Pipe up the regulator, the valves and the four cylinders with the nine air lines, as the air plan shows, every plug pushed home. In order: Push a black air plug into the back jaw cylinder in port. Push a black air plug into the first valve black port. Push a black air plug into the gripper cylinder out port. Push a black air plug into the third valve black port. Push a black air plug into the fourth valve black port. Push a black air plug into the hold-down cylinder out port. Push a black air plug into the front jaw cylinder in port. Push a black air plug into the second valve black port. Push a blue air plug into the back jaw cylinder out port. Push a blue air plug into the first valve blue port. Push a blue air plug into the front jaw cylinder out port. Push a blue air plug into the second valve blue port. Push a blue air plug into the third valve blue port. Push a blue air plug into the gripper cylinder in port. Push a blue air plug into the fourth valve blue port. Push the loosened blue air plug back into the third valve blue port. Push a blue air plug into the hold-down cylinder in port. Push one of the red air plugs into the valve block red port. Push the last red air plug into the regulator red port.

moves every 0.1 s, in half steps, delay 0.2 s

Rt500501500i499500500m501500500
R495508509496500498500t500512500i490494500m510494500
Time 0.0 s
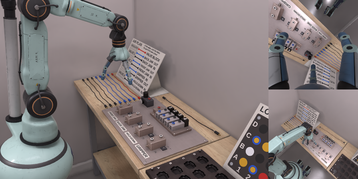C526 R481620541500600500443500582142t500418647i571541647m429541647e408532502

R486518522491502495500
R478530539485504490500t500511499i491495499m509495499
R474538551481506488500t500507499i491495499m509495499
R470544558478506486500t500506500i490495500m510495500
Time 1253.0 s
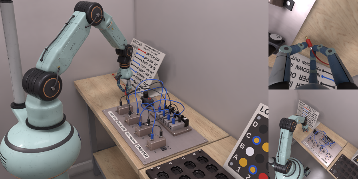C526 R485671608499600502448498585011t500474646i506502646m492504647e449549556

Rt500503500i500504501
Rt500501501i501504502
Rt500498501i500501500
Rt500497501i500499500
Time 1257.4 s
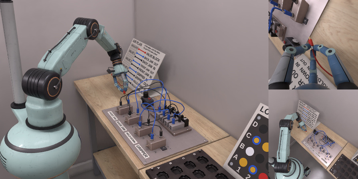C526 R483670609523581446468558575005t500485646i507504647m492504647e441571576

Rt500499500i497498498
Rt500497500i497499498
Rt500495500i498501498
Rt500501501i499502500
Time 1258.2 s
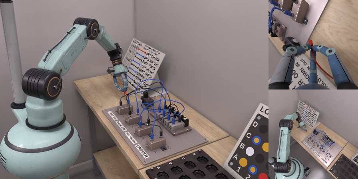C526 R483670609523581446468558575003t500488648i507504646m492506647e441571576

Rt500510497m502497498
Rt500512496m502494497
Rt500512495m503492496
Rt500511494i500498500m503488496
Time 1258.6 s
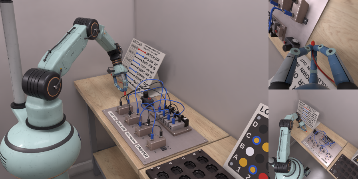C526 R483670609523581446468558575002t500492648i507505647m492507647e441571576

Rt500510493i499497500m504485495
hold
hold
hold
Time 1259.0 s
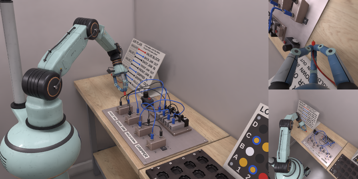C526 R483670609523581446468558575001t500492647i508503647m492506647e441571576

hold
hold
R500498500
R500496500
R498490500502500502500
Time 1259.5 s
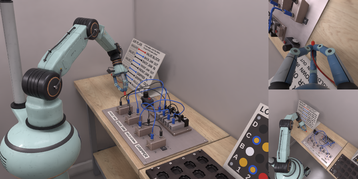C526 R483670609523581446468558575001t500491647i508503647m492505647e441571576

R496484500504500502500
R492476499504502502500
R490470499506502501500
R486464500508502503500
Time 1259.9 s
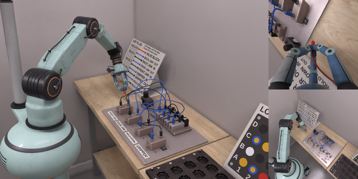C526 R483667609522583448468556576001t500491647i508503647m492505647e440567575

R484458498509502505500
R482454498509504505500
R480452498509504505500
R479456496508504503500
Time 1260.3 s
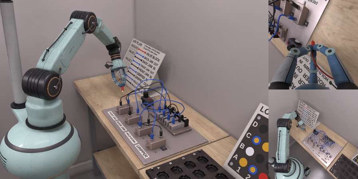C526 R480659609519586452467551579001t500491647i508503647m492505647e438558570

R481458496510504503500
R480456498510504503500
R478454498511506505500
R475456497509506505500
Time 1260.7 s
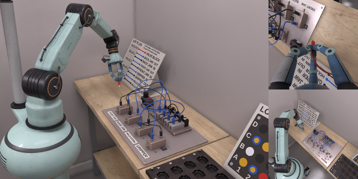C526 R475648608516590459469544584001t500491647i508503647m492505647e435549564

R475456495509506505500
R475456495510506503500
R477456497510506503500
R477456497510506503500
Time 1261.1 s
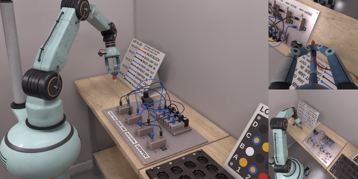C526 R470640608512593465471537588001t500491647i508503647m492505647e432541557

R476456499511506505500
R475458497509504505500
R477456495511506505500
R481452492510506503500
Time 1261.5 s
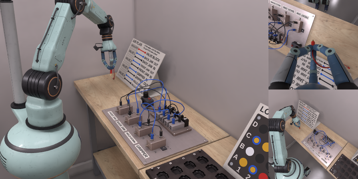C526 R464631607508596472474529592001t500491647i508503647m492505647e429534551

R483452492510506503500
R487454495510508503500
R489454495510512503500
R491454495510514503500
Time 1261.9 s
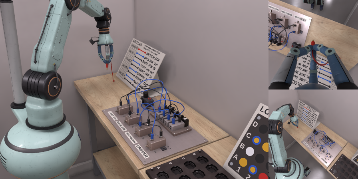C526 R460621606505598480478521595001t500491647i508503647m492505647e426528542

R489450495510516503500
R492452497510516501500
R496456496510514501500
R498462496508512501500
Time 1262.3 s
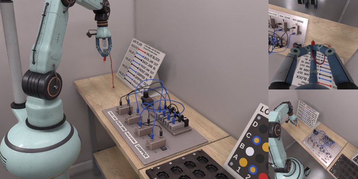C526 R458610605502599487488513598001t500491647i508503647m492505647e424524535

R496468498506510501500
R496474500504508502500
R498478498504508502500
R500486498
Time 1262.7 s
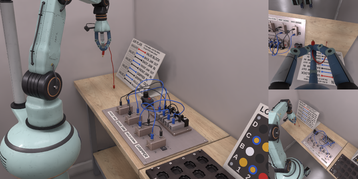C526 R457602605500600493497507600001t500491647i508503647m492505647e422522531

R500492498
hold
hold
hold
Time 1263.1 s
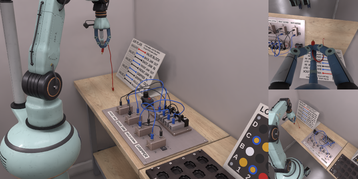C526 R457600604500600495499505600001t500491647i508503647m492505647e422522530

hold
hold
hold
hold
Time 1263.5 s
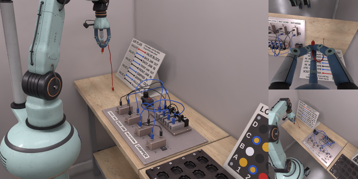C526 R457600604500600494499506600001t500491647i508503647m492505647e422522530

hold
hold
hold
hold
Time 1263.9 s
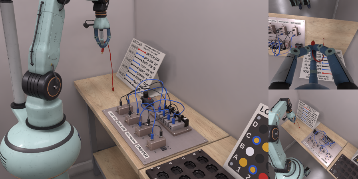C526 R457600604500600494499506600001t500491647i508503647m492505647e422522530

R500502500502502500500
R502504500
R508508499500504500500
R512512497500508500500
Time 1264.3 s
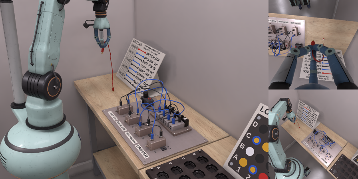C526 R457600604500600495500505600001t500491647i508503647m492505647e422522530

R516518496502510500500
R517522494502512500500
R523526493502514500500
R527528493502516500500
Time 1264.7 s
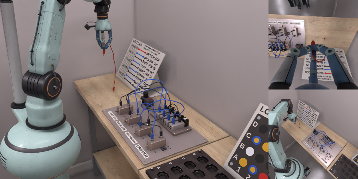C526 R460603604499600496506504600001t500491647i508503647m492505647e423522530

R533530492502518498500
R533530492502518498500
R535532492502520500500
R537534492502520500500
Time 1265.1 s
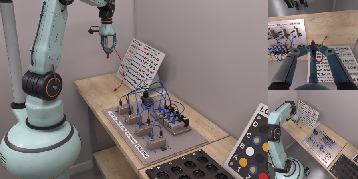C526 R466609602500600497518503598001t500491647i508503647m492505647e426523531

R537532492502522498500
R537530492504522498500
R537526490504520500500
R535522490502520500500
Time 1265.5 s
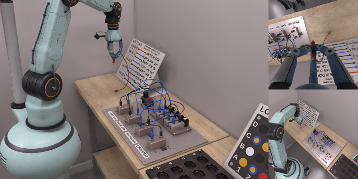C526 R474617601500600499534501594001t500491647i508503647m492505647e430525533

R537522490502522498500
R537522490500522498500
R539520490500524500500
R541520489500526500500
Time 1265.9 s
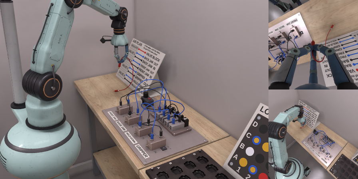C526 R482622598500600500548500588001t500491647i508503647m492505647e434527534

R543520489500526500500
R543518489500524498500
R539516488500524498500
R539514488500524500500
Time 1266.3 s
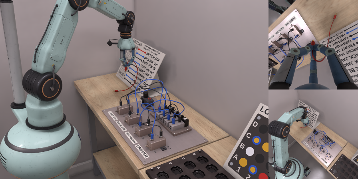C526 R492626596500600500565500576001t500491647i508503647m492505647e439530536

R539514490500524500500
R539514490500524498500
R539512490500524498500
R541514485500524500500
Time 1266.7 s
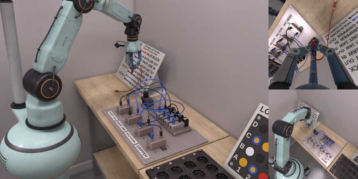C526 R499629594500600500577500564001t500491647i508503647m492505647e444533537

R543514485500524500500
R543516487500526498500
R539514492500524498500
R535514492500524498500
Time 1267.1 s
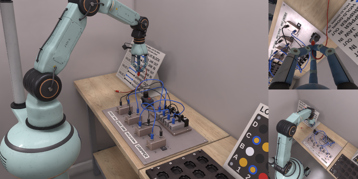C526 R508632591500600500587500549001t500491647i508503647m492505647e450536538

R535510492500524498500
R535510492498522498500
R538510494498522498500
R540512494498524498500
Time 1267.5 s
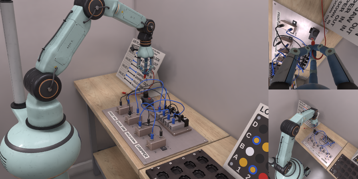C526 R516635589501600499595500532001t500491647i508503647m492505647e454540539

R540512494500526498500
R537514492500526498500
R535514490498524496500
R533512490498522496500
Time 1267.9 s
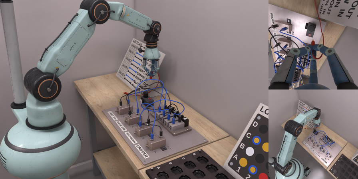C526 R526638587501600498599499512001t500491647i508503647m492505647e460545540

R531512490498522498500
R529514489498524498500
R528522485498524498500
R528526483498522496500
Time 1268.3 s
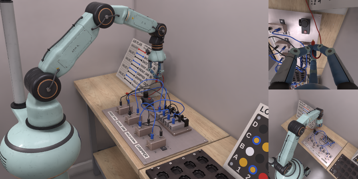C526 R533641585502600495600498495001t500491647i508503647m493505647e464550541

R524530483496520496500
R519530486496518498500
R515530486496514498500
R513526488498510498500
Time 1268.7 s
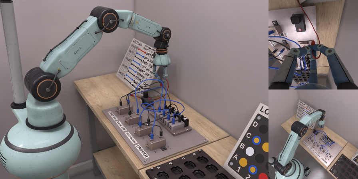C526 R537646582503600493598496481001t500491647i508503647m493505647e468555541

R511522491498508498500
R507518493498508498500
R504510496
R502506496498502500500
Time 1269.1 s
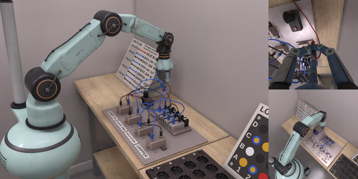C526 R540652579503599490596494473001t500491647i508503647m493505647e470558541

hold
hold
hold
hold
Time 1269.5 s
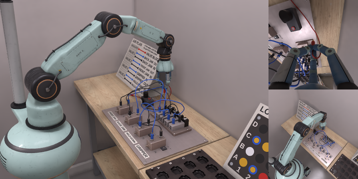C526 R540653579503599490596494472001t500491647i508503647m493505647e471559542

hold
R498502498
R495504494498500500500
R491504491496500500500
R488506487494500499500
R488508485494500499500
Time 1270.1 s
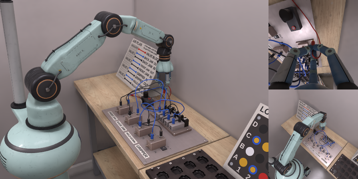C526 R539653577503599488596494472001t500491647i508503647m493505647e470558542

R490506485494500499500
R490506485494500499500
R488506485494500499500
R488506483494500501500
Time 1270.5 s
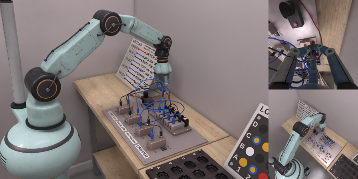C526 R537655574504599484596492472001t500491647i508503647m493505647e469556541

R490504485494502501500
R492506483494502499500
R492504483496500498500
R492504483
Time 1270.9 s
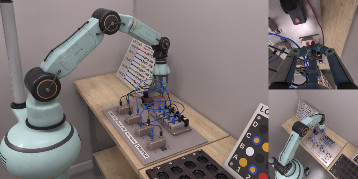C526 R535656570504598479595490472001t500491647i508503647m493505647e468555541

R492502481498500500500
R492502481
R494502483
R494502483
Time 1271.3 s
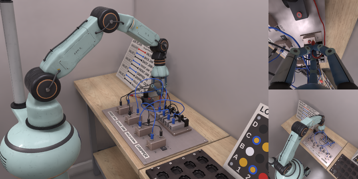C526 R533657566504597478596490472001t500491647i508503647m493505647e467553539

R494502481
R492502481
R494502483
R496500484
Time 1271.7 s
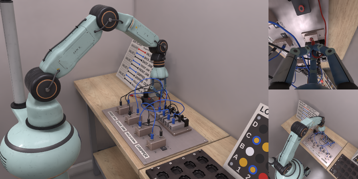C526 R532657563504597478596489472001t500491647i508503647m493505647e466550538

R497498488
hold
hold
hold
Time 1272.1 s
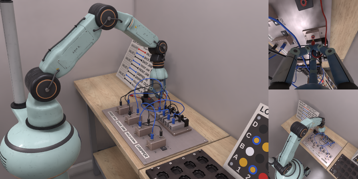C526 R531657560504597478595490472001t500491647i508503647m493505647e466549536

R500500500
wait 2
R500502500
R500504500
R500506500
R500508500
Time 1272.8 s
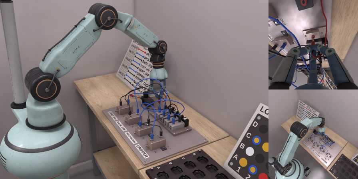C526 R531657560504597478596490472001t500491647i508503647m493505647e466549536

R500510500
R498510500
R498508500
R500506500
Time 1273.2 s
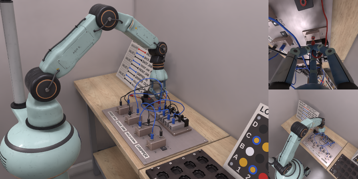C526 R531659560504597478596490472001t500491647i508503647m493505647e467550537

hold
hold
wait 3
R500502498
R500504498
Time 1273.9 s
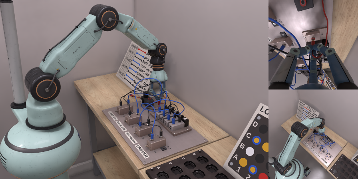C526 R531660560504597478596490472001t500491647i508503647m493505647e467550537

hold
R500502500
R500504500
R500506500
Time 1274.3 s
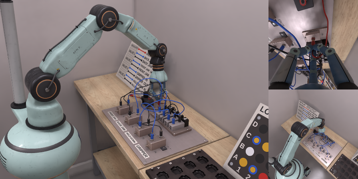C526 R531661560504597478596490472001t500491647i508503647m493505647e467550537

R500508500
R500506500
R500506500
R500506500
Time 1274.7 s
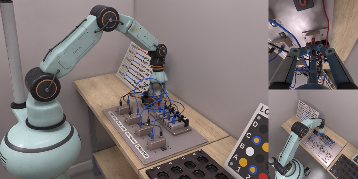C526 R531662560504597478596490472001t500491647i508503647m493505647e467551537

Rt500501500i499501499m501499500
Rt500501499i498502498m501498499
Rt500502499i497503498m501497499
Rt500504498i497504498m503495498
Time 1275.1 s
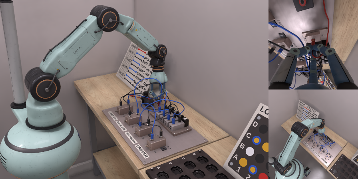C526 R531662560504597478596489472002t500490647i507504646m492506647e468551537

Rt500505497i497503498m504493497
Rt500506497i498500500m505492497
hold
hold
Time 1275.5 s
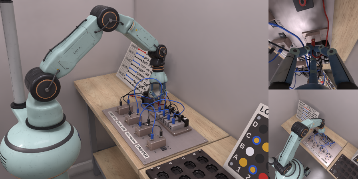C526 R531662560504597478596490472002t500490647i505507645m492505647e468551537

hold
hold
R502504500504500500500
R502506498508498501500
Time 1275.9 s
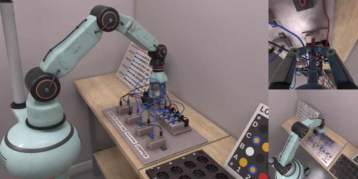C526 R531662560504597478596490472002t500490647i505507646m492505647e468551537

R500506498508498501500
R500506498508498501500
R502506498508498501500
R502506496508498501500
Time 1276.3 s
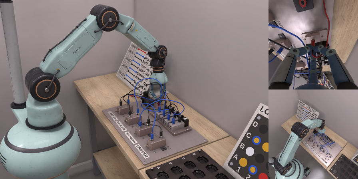C526 R531663560504599483596491473002t500490647i505506646m492505647e468550536

R500506498510500501500
R500506498508500501500
hold
R502506498502500502500
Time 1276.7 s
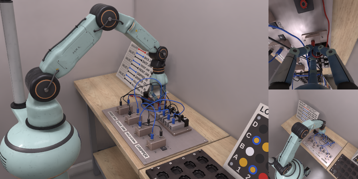C526 R531663560504599489596494473002t500490647i505506646m492505647e468549534

hold
hold
hold
R500504500t500488499i514504500m489506499
